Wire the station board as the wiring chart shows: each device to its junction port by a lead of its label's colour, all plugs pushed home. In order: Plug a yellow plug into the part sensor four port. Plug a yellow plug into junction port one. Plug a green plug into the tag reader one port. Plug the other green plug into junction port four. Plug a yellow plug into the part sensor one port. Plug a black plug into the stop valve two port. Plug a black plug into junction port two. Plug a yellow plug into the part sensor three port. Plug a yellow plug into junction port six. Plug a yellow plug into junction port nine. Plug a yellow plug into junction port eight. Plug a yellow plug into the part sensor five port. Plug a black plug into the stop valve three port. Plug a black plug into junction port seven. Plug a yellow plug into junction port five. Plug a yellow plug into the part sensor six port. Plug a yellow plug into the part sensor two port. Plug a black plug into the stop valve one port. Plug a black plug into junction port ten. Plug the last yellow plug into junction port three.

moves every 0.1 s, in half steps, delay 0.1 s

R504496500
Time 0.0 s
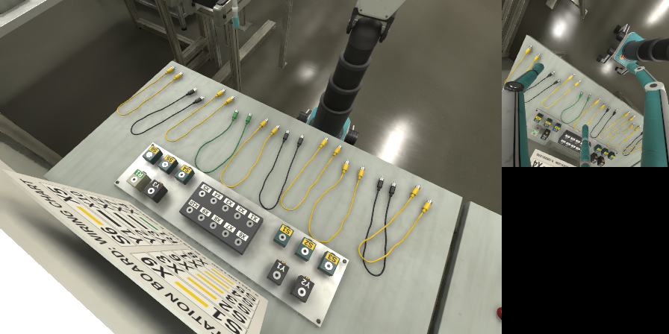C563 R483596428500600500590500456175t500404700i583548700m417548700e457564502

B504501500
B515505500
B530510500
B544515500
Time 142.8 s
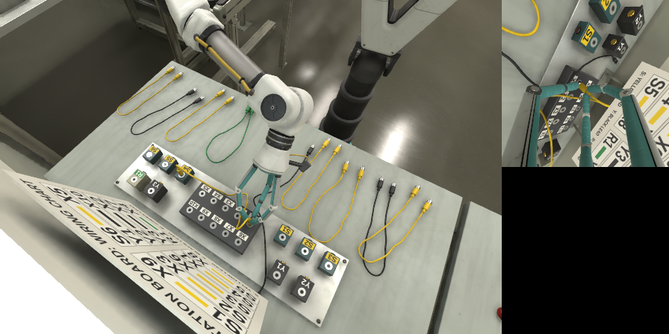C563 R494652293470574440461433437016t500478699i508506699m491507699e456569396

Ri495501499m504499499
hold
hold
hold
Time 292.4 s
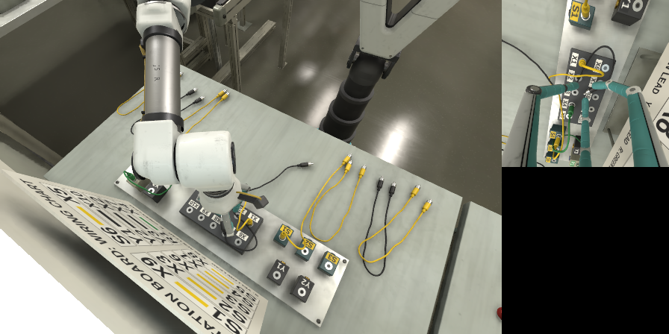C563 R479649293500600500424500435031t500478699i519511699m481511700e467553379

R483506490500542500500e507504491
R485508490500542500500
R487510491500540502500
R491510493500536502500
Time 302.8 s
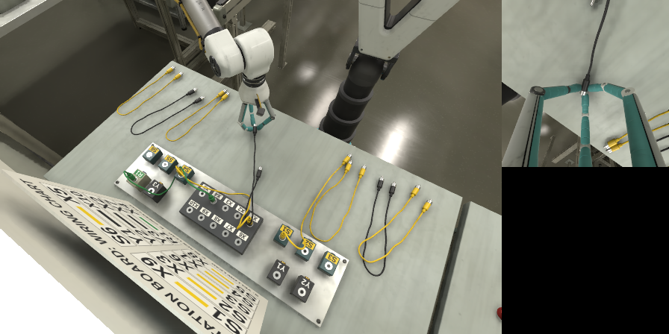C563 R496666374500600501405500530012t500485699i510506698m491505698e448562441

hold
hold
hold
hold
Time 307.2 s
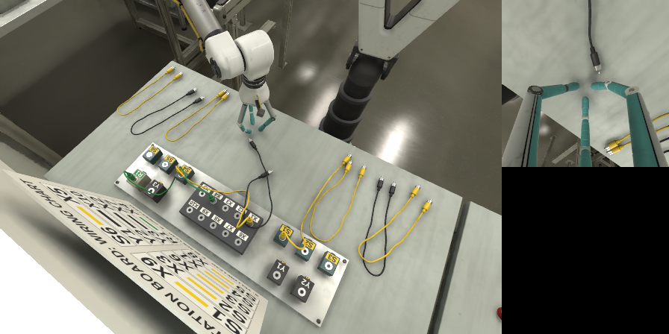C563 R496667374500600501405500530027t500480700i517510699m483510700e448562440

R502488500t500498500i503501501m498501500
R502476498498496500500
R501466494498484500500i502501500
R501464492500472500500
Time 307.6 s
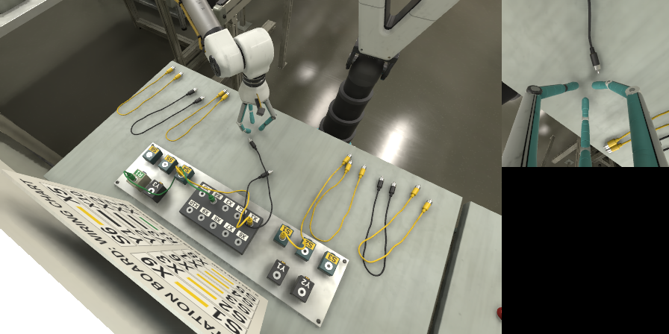C563 R496665374500600500404500529032t500478700i519511700m481511700e448562441

R499468488500462500500
R498470480500458500500
R497474474500456500500
R499476472500456500500
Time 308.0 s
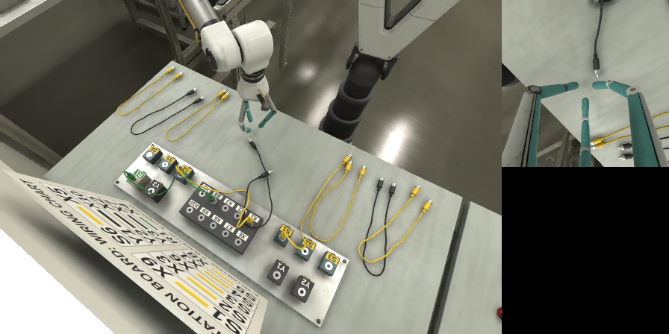C563 R495660372500600500400500508032t500478700i520511699m481511700e448561442

R497482468500456500500
R497488468500456500500e500488478
R497494466498456500500
R497502468498456500500
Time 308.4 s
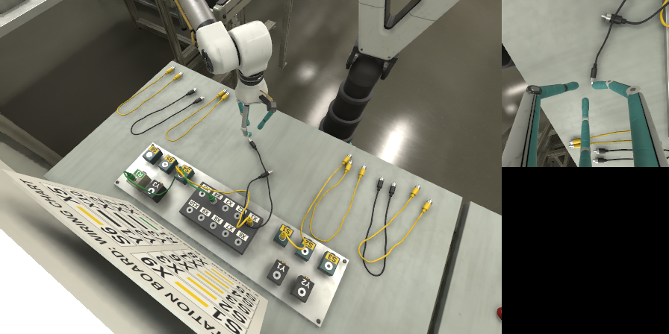C563 R494657366500600500402500482032t500478700i520511699m481511700e448559437

R497508470498456500500
R497514472500458502500
R500518478500464502500
R502518484500470500500
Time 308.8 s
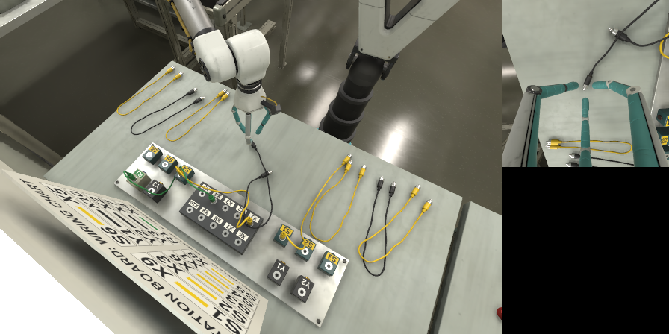C563 R493659361500600500409500458032t500478700i520511699m481511700e448558432

R503518492
R502518496
R502514498
R502510498
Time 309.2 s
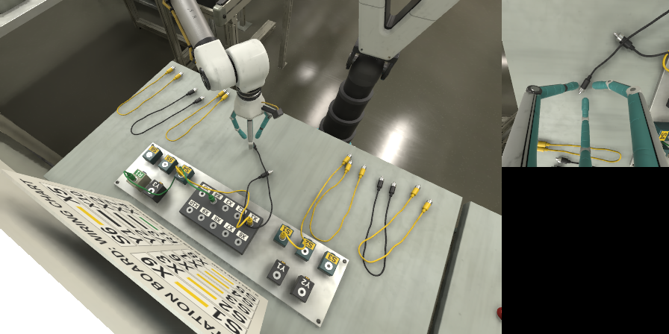C563 R493663359501600500414500449032t500478700i520511699m481511700e448559429

R502512500
R502518502
R502520502e500502500
R502516500
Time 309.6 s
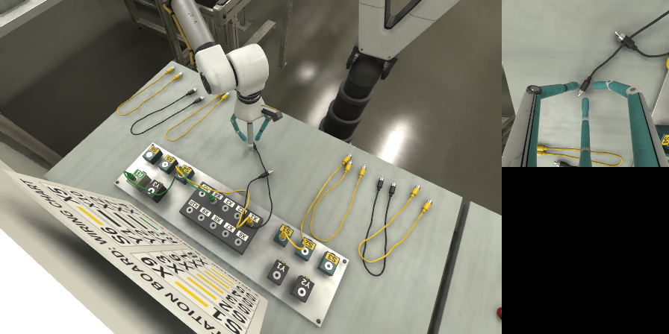C563 R493665359501600500414500449032t500478700i520511699m481511700e448560428

R502508500
R504504500
hold
hold
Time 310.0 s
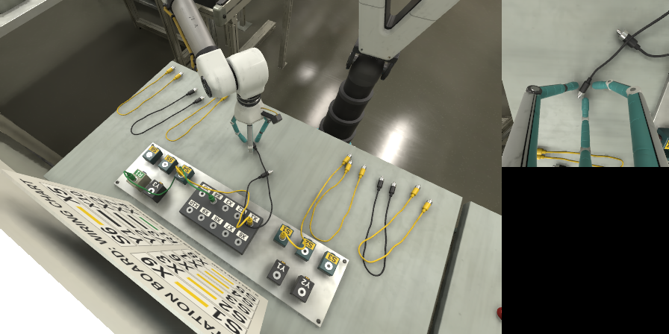C563 R493667359501600500414500449032t500478700i520511699m481511700e448560427

hold
Rt500504500i498499500m503498500
Rt500506500i496498500m505497500
Rt500506500i496498500m505497500
Rt500506500i496498500m505497500
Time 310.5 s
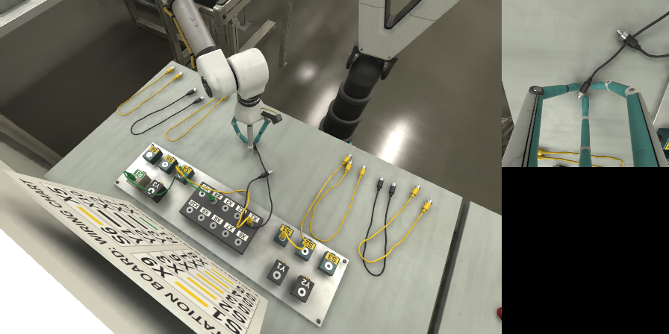C563 R493668359501600500414500449024t500483700i517510699m484509700e448560427

Rt500506500i496498500m505497500
Rt500501499i496497500m501499499
Rt500500499i496497500
Ri495496500
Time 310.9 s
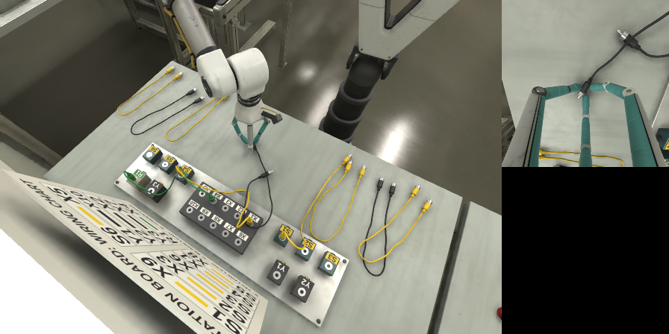C563 R493667359501600500414500449019t500484700i513508700m487509700e448560427

Ri495496500
Ri495496499
Ri494496499
Ri494495499
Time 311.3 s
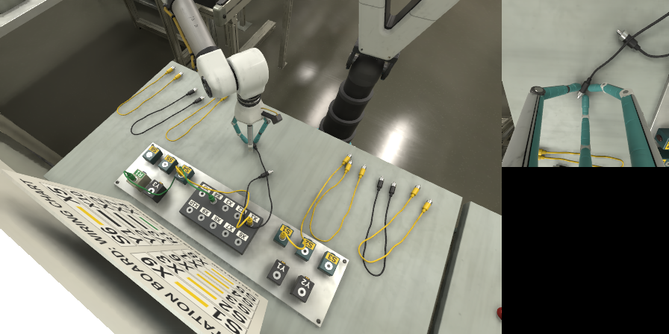C563 R493667359501600500414500449017t500483700i510507700m486508699e448560427

Ri494495499
Rt500501500i494495499
R502500500t500505498i494494496m505497498
Rt500510496i490492494m510494496
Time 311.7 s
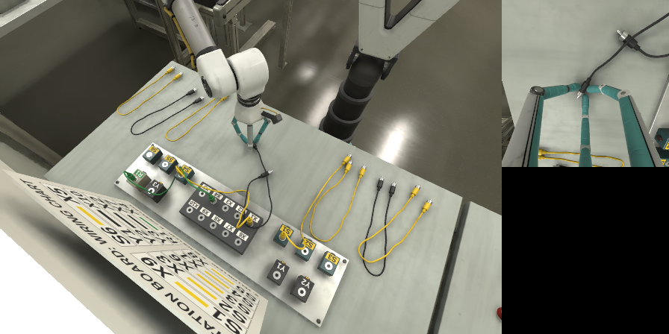C563 R493667359501600500414500449015t500483700i506506701m487508699e448560427

Rt500513495i487490492m513492495
Ri489490494
Ri491489495m507494497
hold
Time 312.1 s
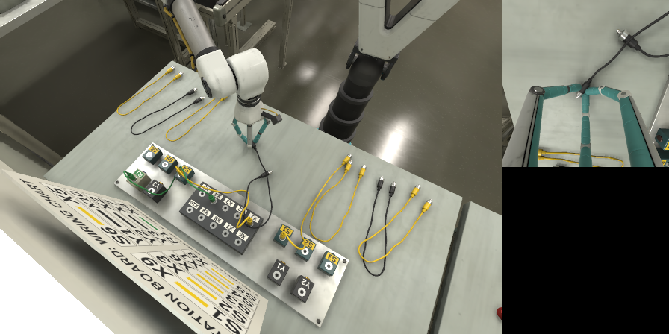C563 R493668359501600500414500449008t500484699i502505698m492505697e448560427

Ri492489496
hold
hold
hold
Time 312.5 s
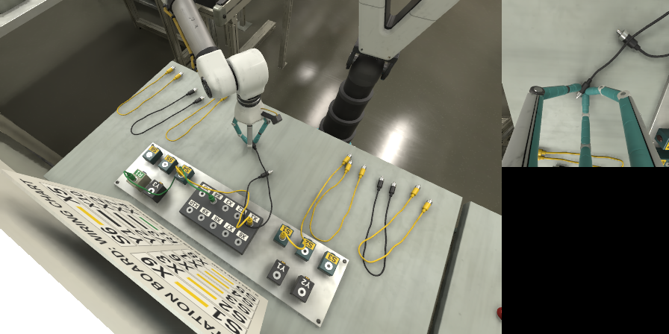C563 R493668359501600500414500449008t500484699i502505698m492505697e448560427

R506488503
R512478501500504502500i493488495
R526468501500516502500
R538464498500528500500
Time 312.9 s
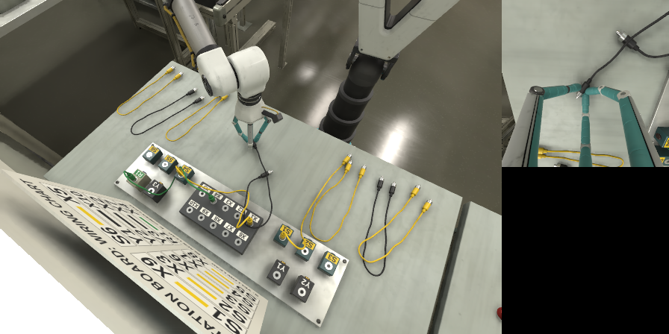C563 R494666359500600500414500450008t500484699i502505698m492505697e448559427

R549468495500538500500
R553474491500542500500
R557480492500542500500
R559484492500542500500i494487496
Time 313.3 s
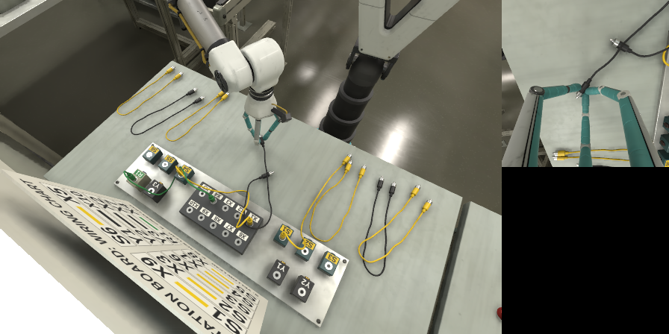C563 R501661358500600500405500469008t500484699i502505698m492505697e449558423

R561488492500542500500e509490455
R561492494500542500500e511492455
R561496494498542500500e511494453
R561500496500544500500m506494497e511500453
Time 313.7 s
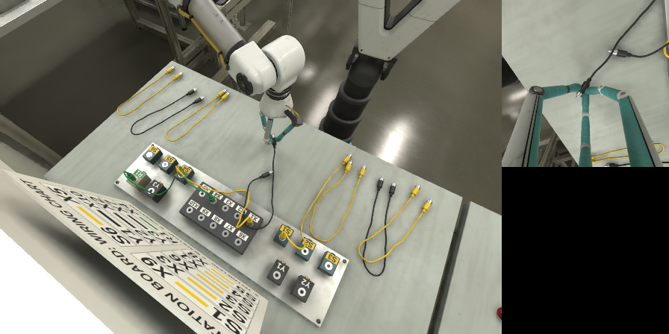C563 R511659357500600499400500493008t500484699i502505698m492505697e451556414

R561500496500544500500e513500449
R561504496500544500500e515504447
R559508496498542500500e517504449
R559508496498542500500e517508451
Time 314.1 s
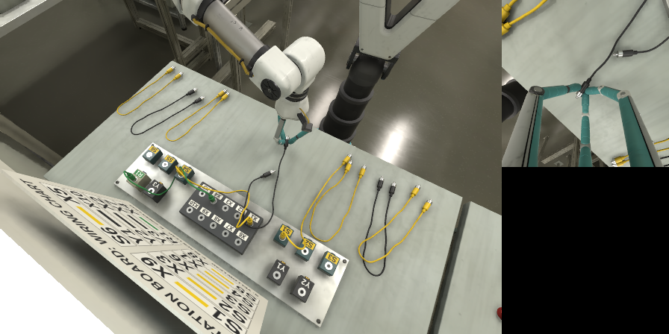C563 R521660356499600500402500519008t500484699i502504698m492505697e453555404

R559512496498542498500
R557518496500540498500m505494498
R549522493500532500500
R543524494500522500500
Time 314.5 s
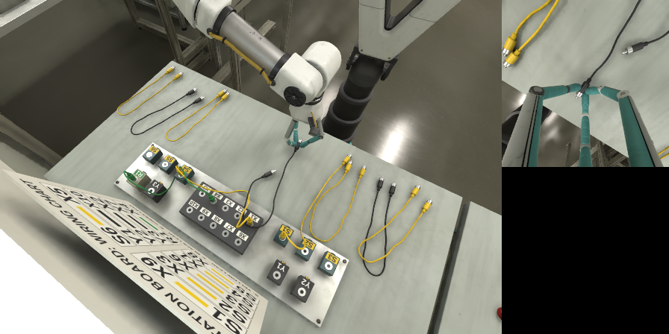C563 R530663355500600499409500542008t500484699i502504698m492505697e457557394

R532524497500512500500i495487496
R520520498
R510514501
R504508500
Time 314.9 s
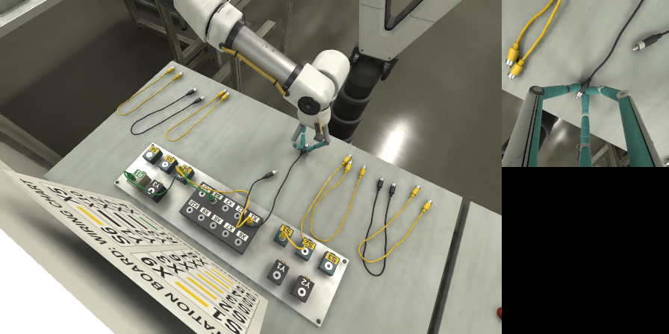C563 R535667354500600499413500549008t500483699i502504698m492504697e460560387

hold
R502500500
hold
hold
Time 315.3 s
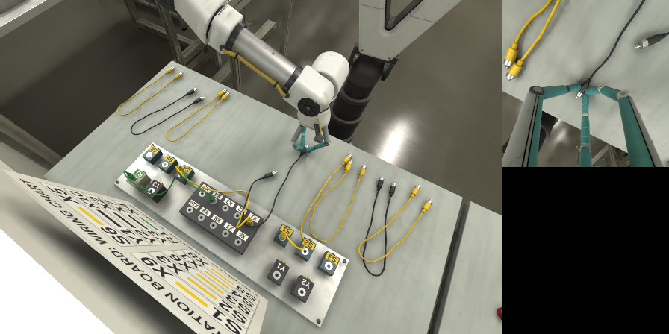C563 R535668354500600499413500549008t500483699i502504698m492504697e461561387

hold
hold
hold
Rt500496500i503502499m497502499
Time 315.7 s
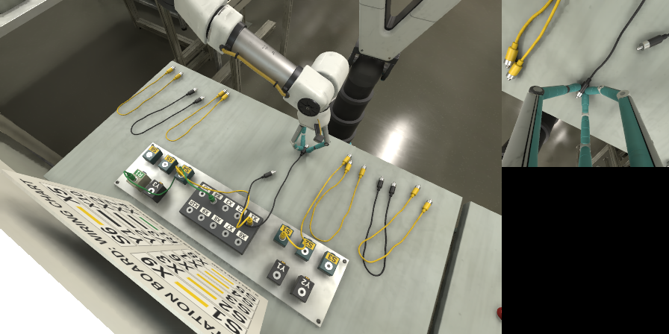C563 R535668354500600499413500549008t500483699i502504698m492504697e461561387

hold
Rt500497499
Rt500497500i504502500m496502500
Rt500499500i504502500m495503500
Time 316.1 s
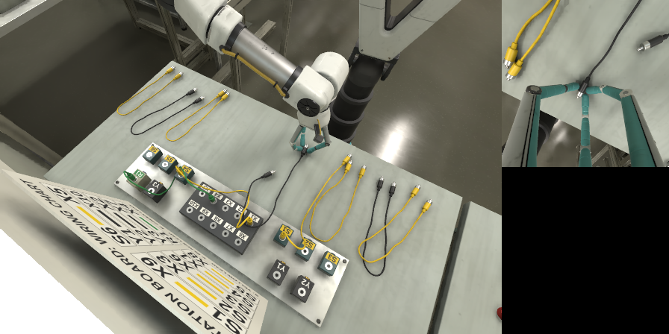C563 R535668354500600499413500549015t500479698i505506697m489506696e461561387

Ri506502501m494503502
Rt500500501i507502502
Ri507502502m499501502
Ri506502501m500500501
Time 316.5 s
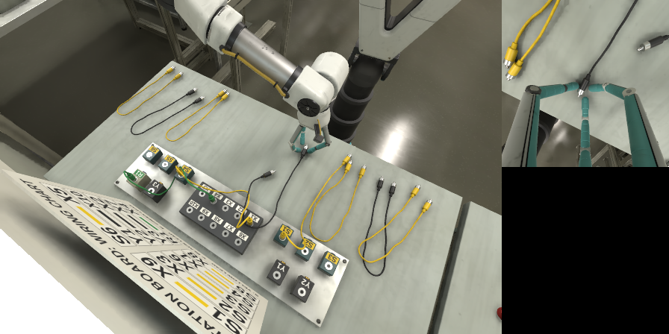C563 R535668354500600499413500549025t500478699i512508699m483510698e461561387

Rm500500501
hold
hold
hold
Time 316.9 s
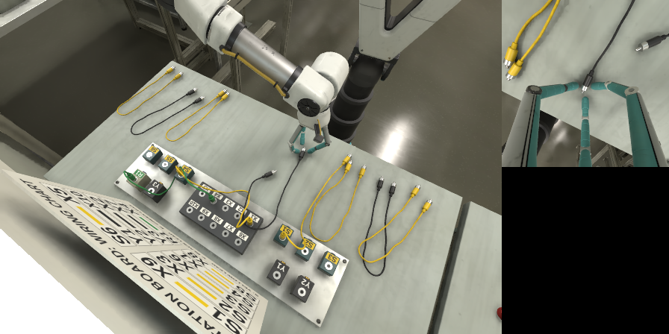C563 R535668354500600499413500549028t500478700i517510699m483510699e461561387

hold
hold
hold
hold
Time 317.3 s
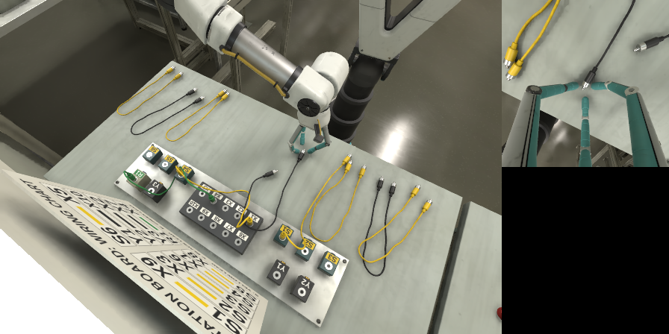C563 R535668354500600499413500549028t500478700i517510699m483510699e461561387

hold
hold
hold
hold
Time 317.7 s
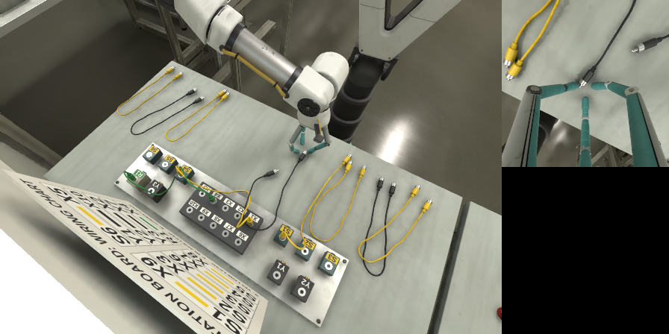C563 R535668354500600499413500549028t500478700i517510699m483510699e461561387

hold
hold
hold
hold
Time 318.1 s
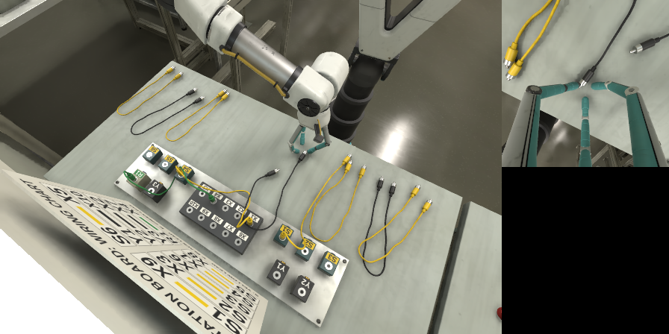C563 R535668354500600499413500549028t500478700i517510699m483510699e461561387

hold
hold
hold
hold
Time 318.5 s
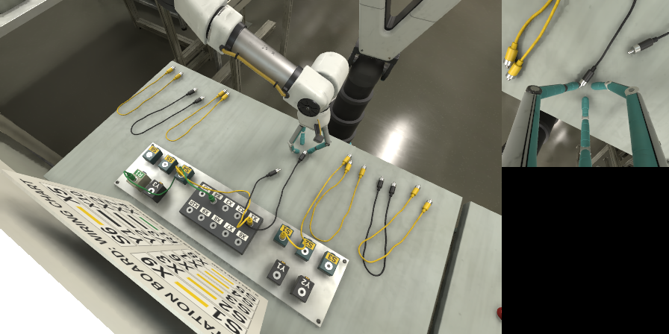C563 R535668354500600499413500549028t500478700i517510699m483510699e461561387

hold
hold
hold
hold
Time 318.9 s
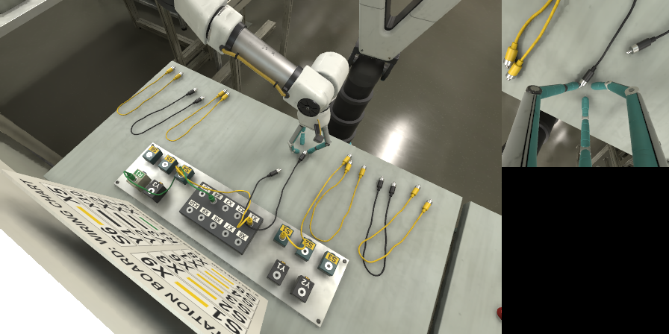C563 R535668354500600499413500549028t500478700i517510699m483510699e461561387

hold
hold
hold
hold
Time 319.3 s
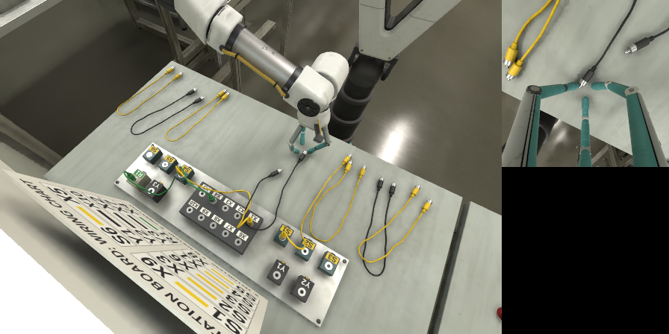C563 R535668354500600499413500549028t500478700i517510699m483510699e461561387

hold
hold
hold
hold
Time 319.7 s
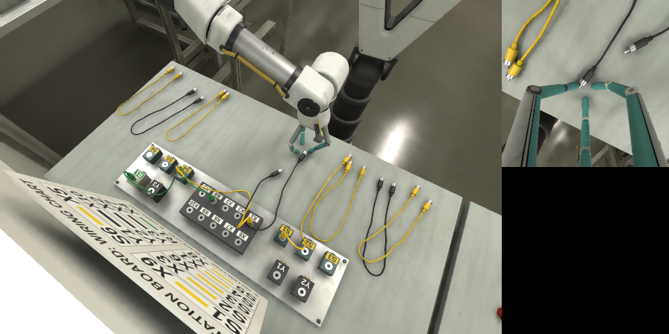C563 R535668354500600499413500549028t500478700i517510699m483510699e461561387

hold
hold
hold
hold
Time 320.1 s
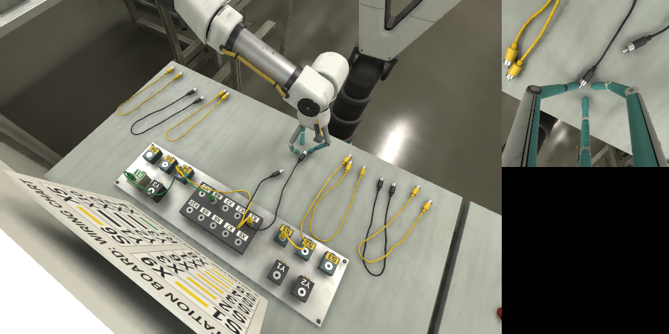C563 R535668354500600499413500549028t500478700i517510699m483510699e461561387

hold
hold
hold
hold
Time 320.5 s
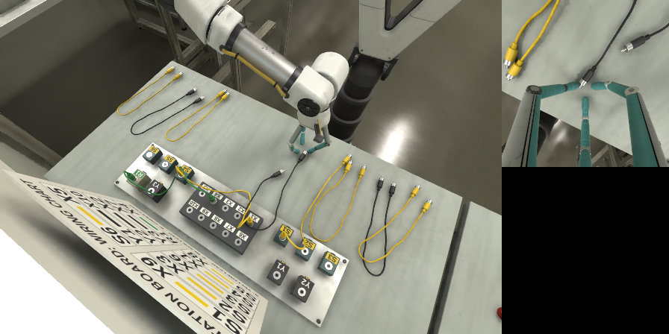C563 R535668354500600499413500549028t500478700i517510699m483510699e461561387

hold
hold
hold
hold
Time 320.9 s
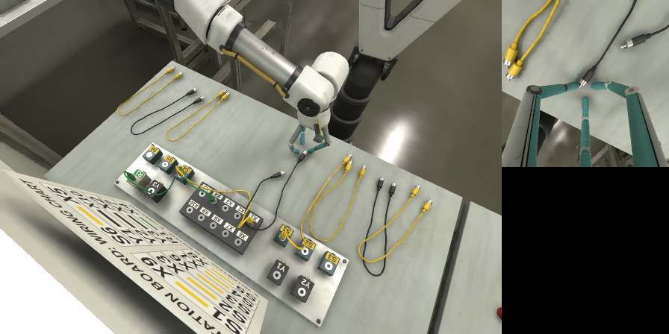C563 R535668354500600499413500549028t500478700i517510699m483510699e461561387

hold
hold
hold
hold
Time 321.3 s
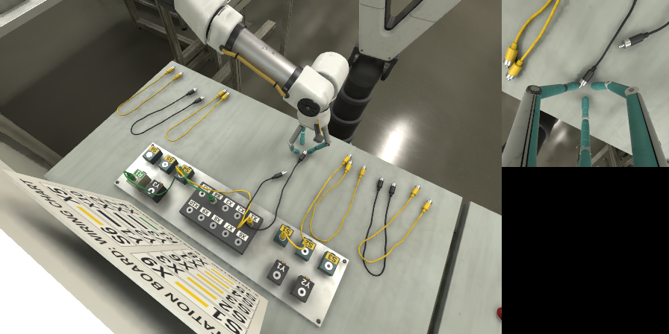C563 R535668354500600499413500549028t500478700i517510699m483510699e461561387

hold
hold
hold
hold
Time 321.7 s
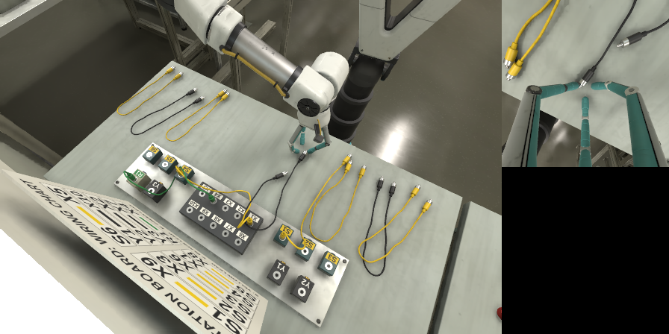C563 R535668354500600499413500549028t500478700i517510699m483510699e461561387

hold
hold
hold
hold
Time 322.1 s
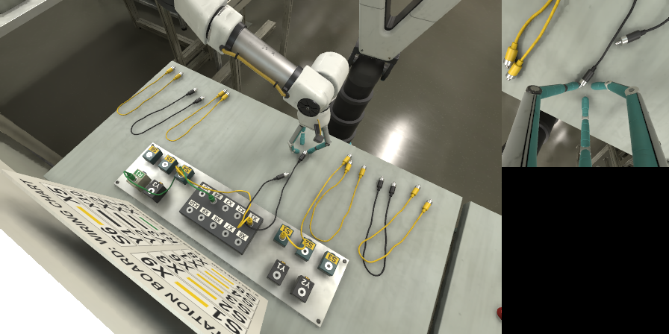C563 R535668354500600499413500549028t500478700i517510699m483510699e461561387

hold
hold
R502484498
R502470496500498498500
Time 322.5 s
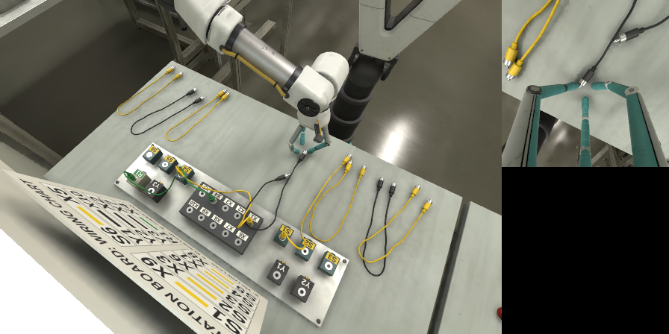C563 R535668354500600499413500549028t500478700i517510699m483510699e461561387

R501464494501488492500
R499468494504476484500
R495476491506466479500e474500554
R493478489509462475500
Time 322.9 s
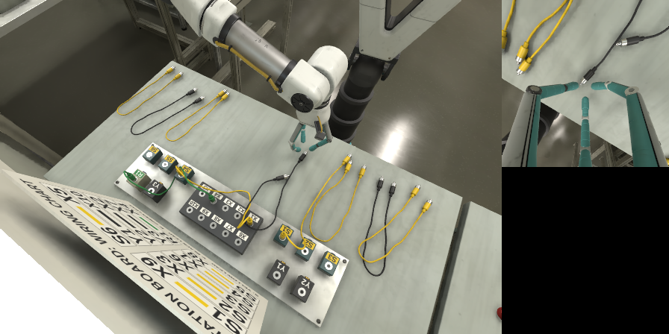C563 R535663353505600501409505541028t500478700i517510699m483510699e459559391

R495480489509462475500
R495484487507462475500
R495484485507462475500
R494484483507460475500
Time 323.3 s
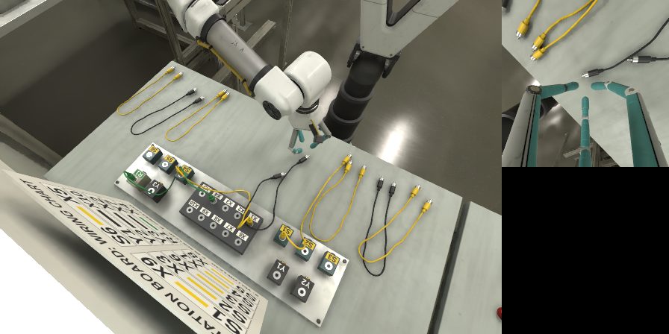C563 R535659352519598508404517521028t500478700i517510699m483510699e456561397

R496486483507460475500
R496486481507462475500
R496488481507462475500
R496490479507462475500
